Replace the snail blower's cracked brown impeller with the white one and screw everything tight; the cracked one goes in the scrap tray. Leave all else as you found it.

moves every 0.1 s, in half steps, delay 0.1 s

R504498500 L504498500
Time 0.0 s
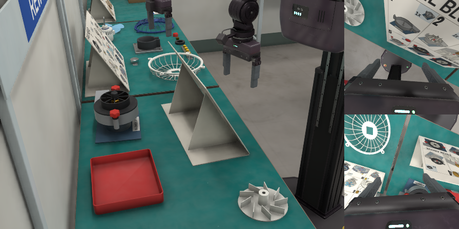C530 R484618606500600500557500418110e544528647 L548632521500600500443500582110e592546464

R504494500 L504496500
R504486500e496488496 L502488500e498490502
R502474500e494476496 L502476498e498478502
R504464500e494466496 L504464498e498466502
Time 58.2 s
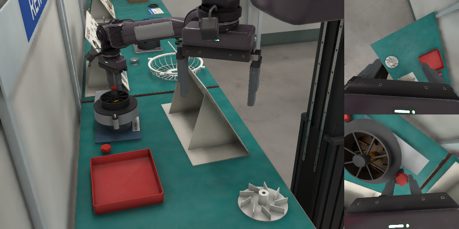C530 R441661572500600500416500554035e521590537 L517584402500600500406500534110e569499352

R502498501500396500500
R503498503499394498500
R503498503500394500500
R503500503500396500500
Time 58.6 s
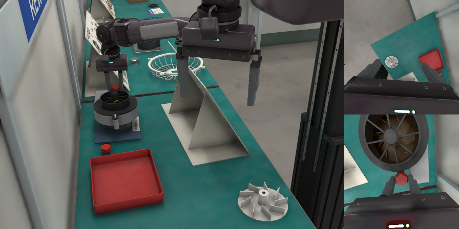C530 R440661572500600500402500479034e524591540 L517584402500600500406500534110e569499352

R503498503500396500500
R503498503500394500500
R505498503500396500500
R505498503500396500500
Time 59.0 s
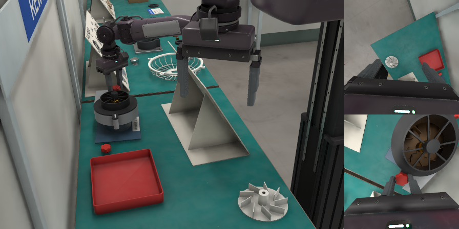C530 R440661572500600500446500416034e525590544 L517584402500600500406500534110e569499352

R505498503500394500500e489488533
R505498503500394500500
R505498503500396500500
R505498503500396500500
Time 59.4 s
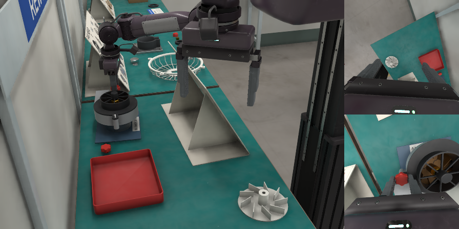C530 R440661572500600500511500401034e524589549 L517584402500600500406500534110e569499352

R503498503500396500500
R503496503500394500500
R503498503500394500500
R503498503500396500500
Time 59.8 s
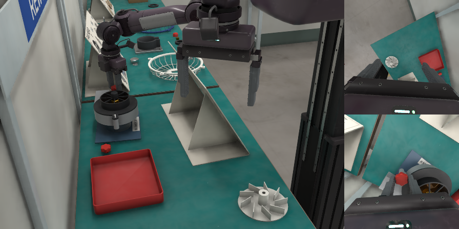C530 R440661572500600500584500446034e520584558 L517584402500600500406500534110e569499352

R503496503500396500500
R504496505500396500500
R504498505502394499500
R503498503502394499500
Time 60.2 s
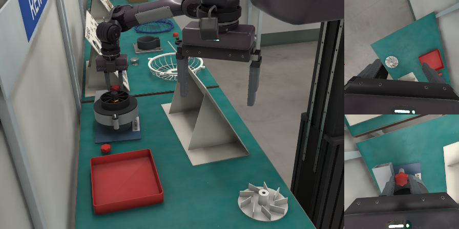C530 R441661572500600499598500521034e517578565 L517584402500600500406500534110e569499352

R503498503502396499500e484478515
R503498503500396500500
R503498503500396500500
R503498503500404500514
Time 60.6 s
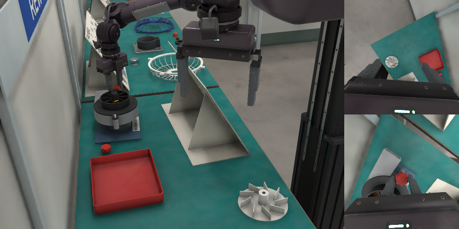C530 R441661572500600499562500578034e515574568 L517584402500600500406500534110e568499352

R503498503500440500511
R503498503500478500500
hold
hold
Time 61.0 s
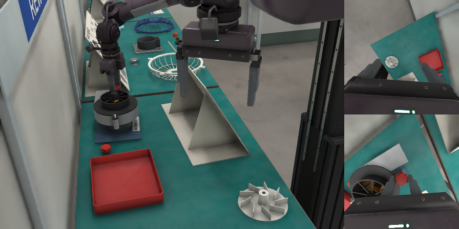C530 R441661572501600500530500595034e514572571 L517584402500600500406500534110e568499352

hold
hold
hold
R501496498501506502500
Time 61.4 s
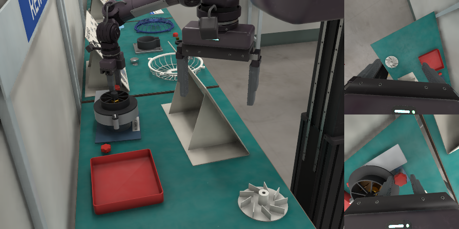C530 R441661573501600500530500595045e513571571 L517584402500600500406500534110e568499352

R501496498501542502500
R504498499500582500500e505520482
R506500500500600500500
R504500499500602500500
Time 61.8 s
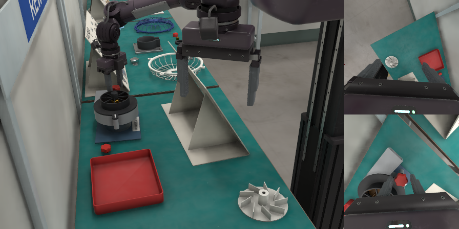C530 R441661572500600500573500568045e516575569 L517584402500600500406500534110e569499352

R502498499502602499500
R502498499502604499500
R504498499500604500500e509524468
R504498499500602500500
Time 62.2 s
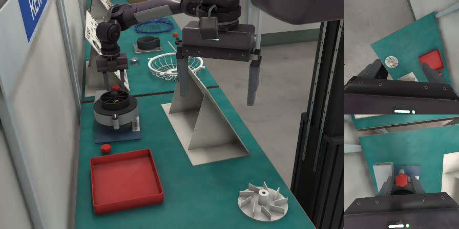C530 R440661572500600500600500506045e517578565 L517584402500600500406500534110e569499352

R504498499500602500500
R502496499502604499500
R502498499502602499500
R502500499500602500500
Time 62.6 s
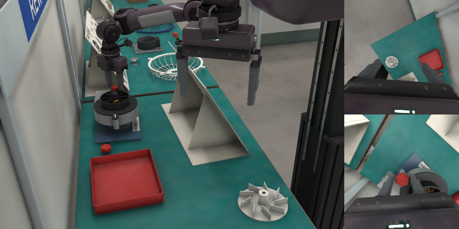C530 R440661572501600500568500427045e521585556 L517584402500600500406500534110e568499352

R504498499500602500500
R503496497502602499500
R504498499502602499500
R502500499501602502500
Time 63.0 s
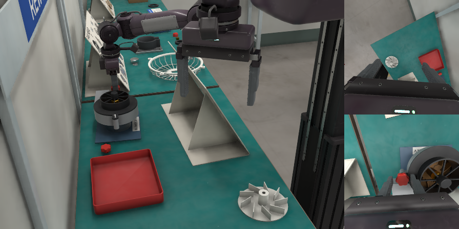C530 R441660572501600500496500400045e524588549 L517584402500600500406500534110e568499352

R502500499501602502500
R502498499502602499500
R502496499502602499500
R502498499500600500500
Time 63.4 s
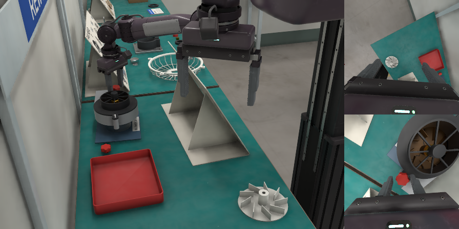C530 R441661572500600500433500425045e525590545 L517584402500600500406500534110e568499352

R500498500500600500500
R500496500502602499500
R502496501502602499500
R502498501502602499500
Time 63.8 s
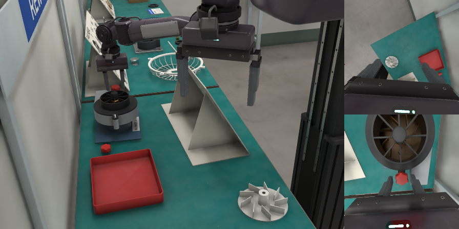C530 R441660573500600500400500504045e524590540 L517584402500600500406500534110e568499352

R502500501502602499500
R502498501500602500500
R502498499501602502500
R502498499502602499500
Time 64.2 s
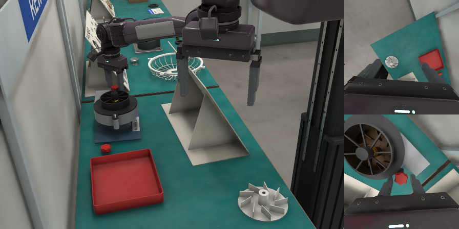C530 R441660573500600499432500573045e520589537 L517584402500600500406500534110e568499352

R502500499502602499500
R502500499502602499500e469484486
R502498499500602500500
R502498501500594500500
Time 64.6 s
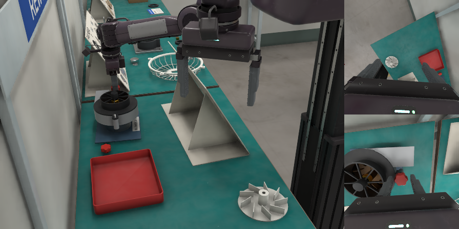C530 R441661573500600500504500600045e513586533 L517584402500600500406500534110e569499352

R504498499500558500500
R504498499501520498500
hold
R502498501500498500460
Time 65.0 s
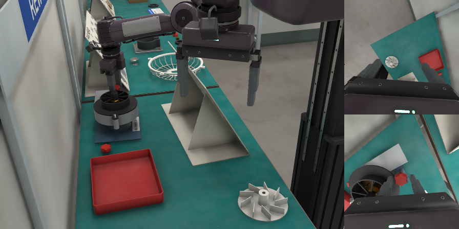C530 R441660572501600500530500595045e510584532 L517584402500600500406500534110e569499352

R502498499500498500460
R502498499500500500460
hold
R503498503501500502465
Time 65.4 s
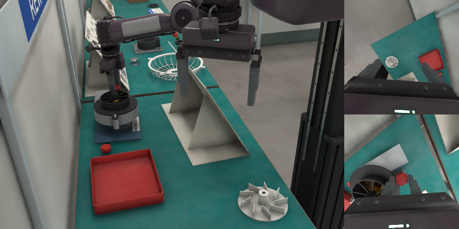C530 R441660572501600500530500596035e510583532 L517584402500600500406500534110e569499352

hold
hold
hold
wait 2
R503498503498456501500
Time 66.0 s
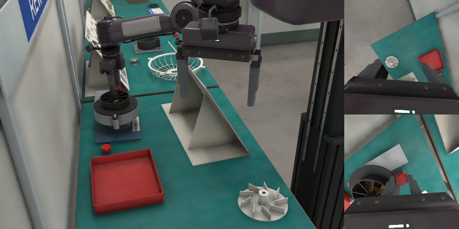C530 R441660572501600501529499596034e511584532 L517584402500600500406500534110e569499352

R503496503498412501500
R503496503498398501500
R503496503498396501500e534516521
R503496503498396501500
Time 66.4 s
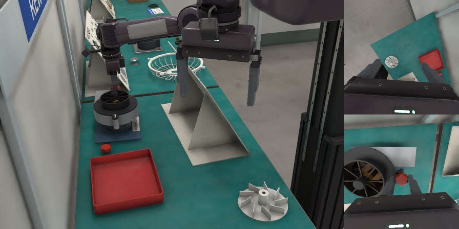C530 R440660572500600501470500595034e515587534 L517584402500600500406500534110e569499352

R503496503498396501500
R503498503499394498500
R503498503499394498500
R503498503499396498500
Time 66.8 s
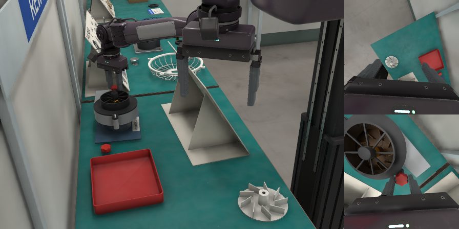C530 R440660572500600500407500537034e523590538 L517584402500600500406500534110e568499352

R503498503499396498500
R503498503499394498500
R503498503500394500500
R503498503500396500500
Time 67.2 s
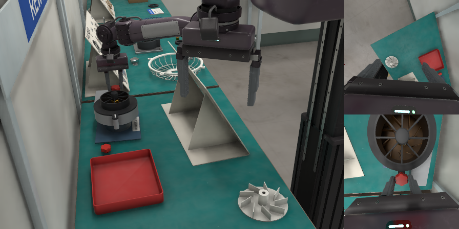C530 R440660572500600499408499460034e525590541 L517584402500600500406500534110e568499352

R503498503502396499500
R503498503502394499500
R503498503500396500500
R503498503500396500500
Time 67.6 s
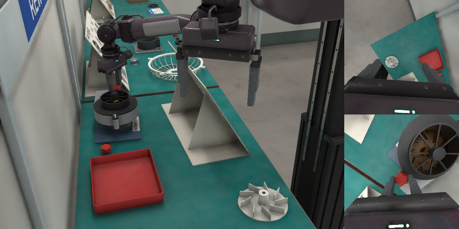C530 R440660572500600499463499407034e525590546 L517584402500600500406500534110e568499352

R503498503502394499500
R503498503502394499500
R503496503500396500500
R503496503500396500500
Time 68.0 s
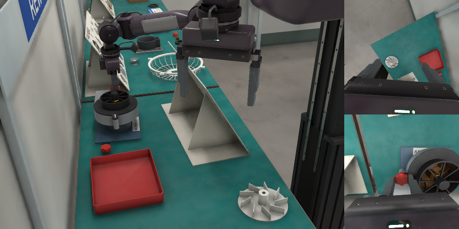C530 R440660572500600499540499408034e523587552 L517584402500600500406500534110e568499352

R503496503500394500500
R503496503500394500500
R503496503500396500500
R503498503500396500500
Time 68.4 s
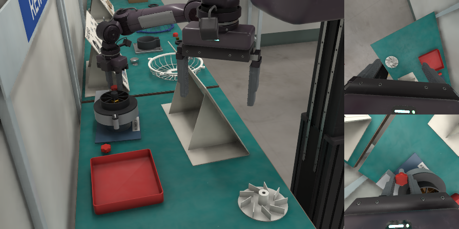C530 R441660572500600500593500463034e520583559 L517584402500600500406500534110e568499352

R505498503500396500500
R505498503500396500500
R505498503500394500500
R505498503500394500500
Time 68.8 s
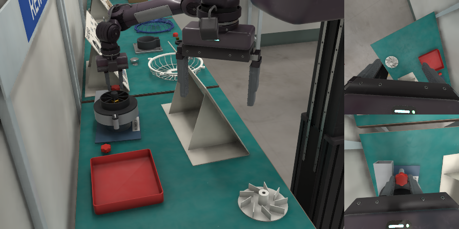C530 R441660572500600500592500540034e517577566 L517584402500600500406500534110e568499352

R505498503500396500500
R505498503500396500500
R505496503500402500514
R507496502500438500512
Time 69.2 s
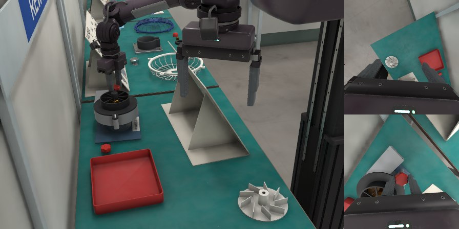C530 R441660572500600500539500592034e514572571 L517584402500600500406500534110e568499352

hold
R504498501498496501500
R504498499498506501500
R501498498500542500500e502512487
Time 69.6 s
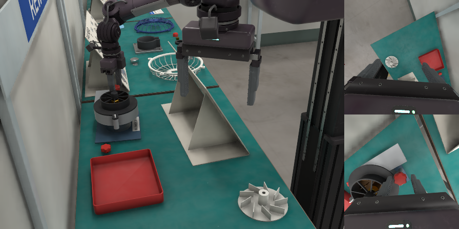C530 R441660573500600500532500595046e514571571 L517584402500600500406500535110e568499352

R501498498502582499500
R502500499500600500500
R500498500501602502500
R502498499502604499500e507522475
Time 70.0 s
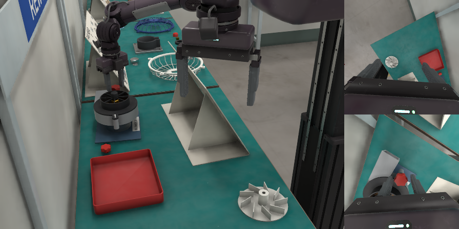C530 R441660572500600500585500553046e516576568 L517584402500600500406500534110e568499352

R504496499500604500500
R503496497500602500500
R501498498502602499500
R501500498502602499500
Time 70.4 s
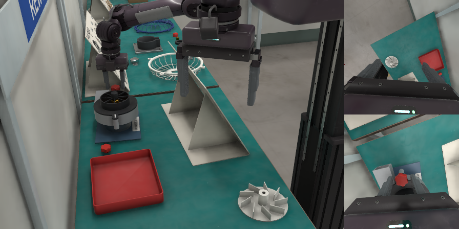C530 R440660572500600500597500477046e518581562 L517584402500600500406500534110e569499352

R502498499500602500500e512524463
R502498499500602500500
R504500499500602500500
R504500499502602499500
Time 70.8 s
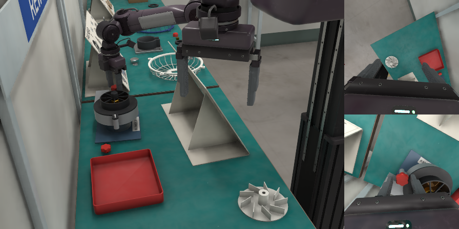C530 R440660572501600499561499421046e521585556 L517584402500600500406500534110e568499352

R502498499502602499500
R500496500502602501500
R502496499502602501500
R502496499500602500500
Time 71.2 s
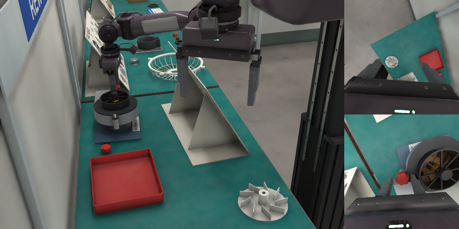C530 R440660572500600500476500403046e524589548 L517584402500600500406500534110e568499352

R502498499500602500500
R500498500502602499500
R502498499502602499500
R502498501501600502500
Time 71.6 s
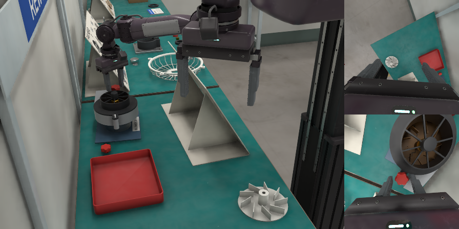C530 R440660572501600500414501448046e524590543 L517584402500600500406500534110e568499352

R502500499501600502500
R502498499502602499500
R502498499502602499500
R502498501500602500500
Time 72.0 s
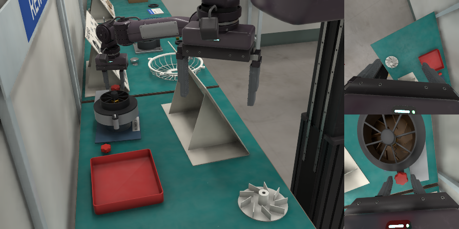C530 R440660572500600500403500523046e523590539 L517584402500600500406500534110e568499352

R502498501500602500500
R502498501502602499500
R504500501502602499500
R504498499500602500500
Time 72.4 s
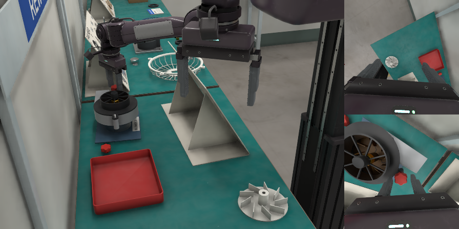C530 R441660573500600500448500585046e518588536 L517584402500600500406500534110e569499352

R502498499500602500500e471484488
R502498499502602499500
R502498501502594499500
R502498499500558500500
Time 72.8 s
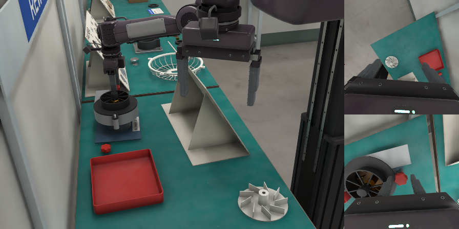C530 R441660572500600500521500598046e512585533 L517584402500600500406500534110e569499352

hold
hold
R502498501500500500460
R502498501500500500460
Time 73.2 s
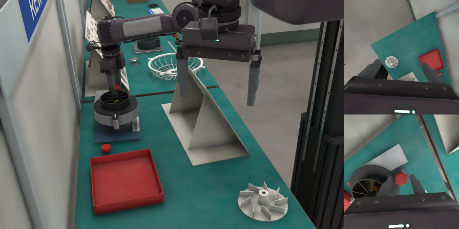C530 R441660572500600500530500595046e511584532 L517584402500600500406500534110e569499352

R502498499500498500460
R502498499500498500460
R503498503500500500490
R503498503502500499490
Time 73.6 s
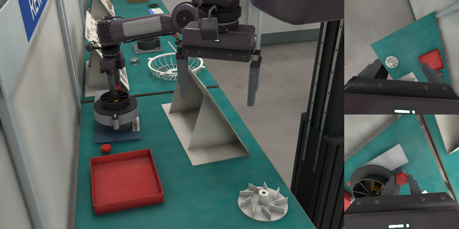C530 R441660572500600500529500596034e511584532 L517584402500600500406500534110e569499352

R503498503502500499490
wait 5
R503498503500454500500
R503498503500408500500
R503498503500390500500
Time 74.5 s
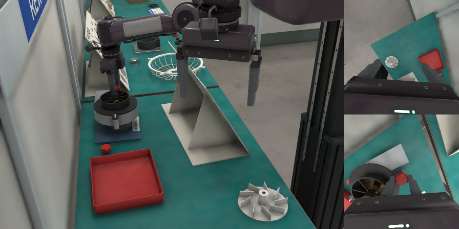C530 R441660572500600500506500600034e514586534 L517584402500600500406500534110e569499352

R504498505500388500500
R502498506500390500500
R502498506500390500500
R501496504500388500500
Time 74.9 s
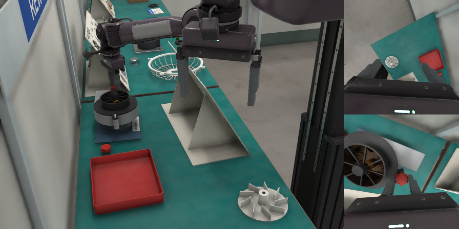C530 R441660572500600500431500572034e520589537 L517584402500600500406500534110e569499352

R501496504500388500500
R501496504500388500500
R503496503500388500500
R503496503500388500500
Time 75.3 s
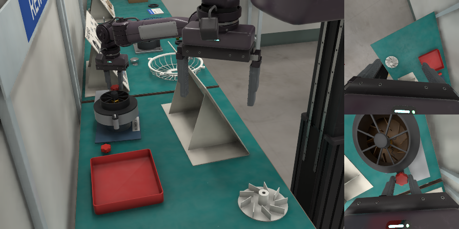C530 R440660572500600500400500497034e524591540 L517584402500600500406500534110e568499352

R503496503500388500500
R503496503500388500500e500494529
R501496504500388500500
R501496504501390502500
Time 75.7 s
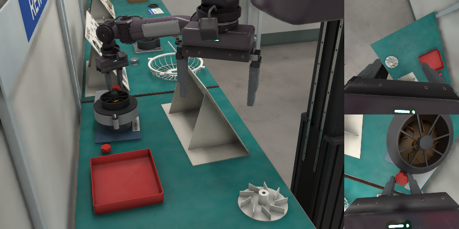C530 R440660572501600499436500423034e525590545 L517584402500600500406500534110e569499352

R501494504501388502500
R501494504501388502500
R501494504501388502500
R501494504500388500500
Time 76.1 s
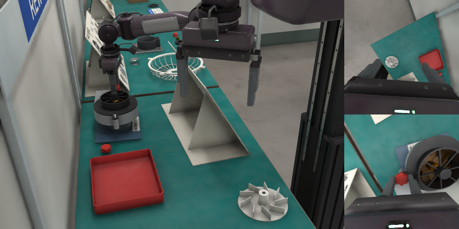C530 R440660572501600500503500400034e524588549 L517584402500600500406500534110e569499352

R501494504500388500500
R501494504498388501500
R501494504498390501500
R501494504500390500500
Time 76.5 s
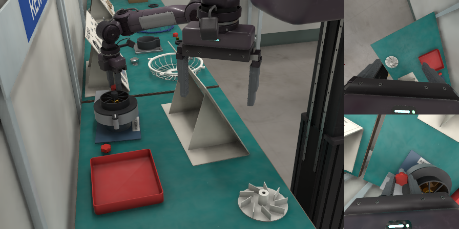C530 R440660572500600500583500444034e520583559 L517584402500600500406500534110e569499352

R501494504500388500500
R501494504500388500500
R501494504500388500500
R503494503500390500500
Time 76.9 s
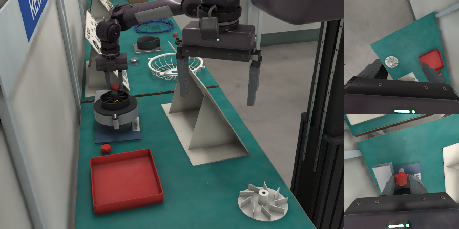C530 R441660572500600499597500524034e516577566 L517584402500600500406500534110e568499352

R503494503500390500500e486480517
R503494503501388502500
R503494503501388502500
R503494503501388502500
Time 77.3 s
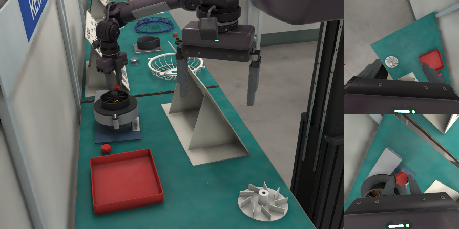C530 R441660572500600500547500588034e514573570 L517584402500600500406500534110e569499352

R503492503501396502500
R503486503500436500500
R502484501500476500500
hold
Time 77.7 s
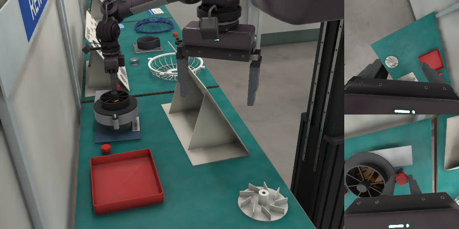C530 R441658572500600499490501599034e513569573 L517584402500600500406500534110e569499352

hold
hold
hold
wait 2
R503496497
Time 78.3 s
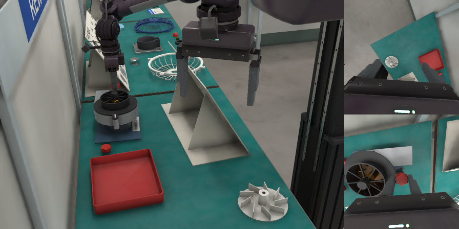C530 R441658572500600500489500599034e513569573 L517584402500600500406500534110e568499352

hold
R503498497
hold
hold
